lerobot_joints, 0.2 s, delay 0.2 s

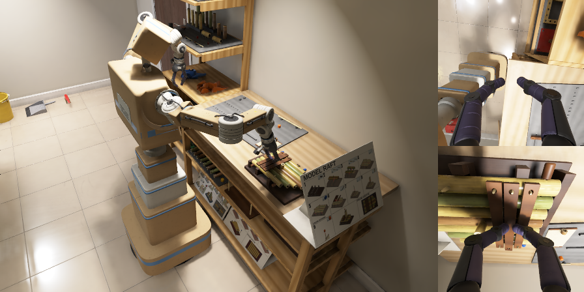R joints 117 75 -120 100 -65 -2 23, 418 -501 88, 33 1 -94, -1 100 0, 4, tips 0 -11 144, 0 10 144. L joints 139 38 -122 127 -73 30 1, 310 289 190, -4 7 -100, 99 16 -3, 20, tips 0 19 146, 0 -18 146. Torso joints 457. Base. Camera -399 -1308 1010, 43 68 -60, 85 -53 1
{"right_j1.pos": 117.0, "right_j2.pos": 75.1, "right_j3.pos": -120.0, "right_j4.pos": 100.0, "right_j5.pos": -65.5, "right_j6.pos": -2.3, "right_j7.pos": 23.1, "right_grip.pos": 3, "right_thumb_x.pos": 0.0, "right_thumb_y.pos": -11.3, "right_thumb_z.pos": 144.2, "right_index_x.pos": 0.0, "right_index_y.pos": 9.7, "right_index_z.pos": 144.5, "left_j1.pos": 139.1, "left_j2.pos": 38.1, "left_j3.pos": -122.2, "left_j4.pos": 127.0, "left_j5.pos": -72.6, "left_j6.pos": 29.9, "left_j7.pos": 1.1, "left_grip.pos": 16, "left_thumb_x.pos": 0.0, "left_thumb_y.pos": 18.6, "left_thumb_z.pos": 145.9, "left_index_x.pos": 0.0, "left_index_y.pos": -18.4, "left_index_z.pos": 146.5, "t1.pos": 457.2, "forward.pos": 0.0, "left.pos": 0.0, "turn_left.pos": 0.0}

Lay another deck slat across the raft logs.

{"right_j1.pos": 117.0, "right_j2.pos": 75.2, "right_j3.pos": -119.9, "right_j4.pos": 100.0, "right_j5.pos": -65.5, "right_j6.pos": -2.3, "right_j7.pos": 23.1, "right_grip.pos": 21, "right_thumb_x.pos": 0.0, "right_thumb_y.pos": -22.8, "right_thumb_z.pos": 146.4, "right_index_x.pos": 0.0, "right_index_y.pos": 22.5, "right_index_z.pos": 146.5, "left_j1.pos": 139.1, "left_j2.pos": 38.1, "left_j3.pos": -122.2, "left_j4.pos": 127.0, "left_j5.pos": -72.6, "left_j6.pos": 29.9, "left_j7.pos": 1.1, "left_grip.pos": 16, "left_thumb_x.pos": 0.0, "left_thumb_y.pos": 18.6, "left_thumb_z.pos": 145.9, "left_index_x.pos": 0.0, "left_index_y.pos": -17.9, "left_index_z.pos": 146.4, "t1.pos": 457.2, "forward.pos": 0.0, "left.pos": 0.0, "turn_left.pos": 0.0}
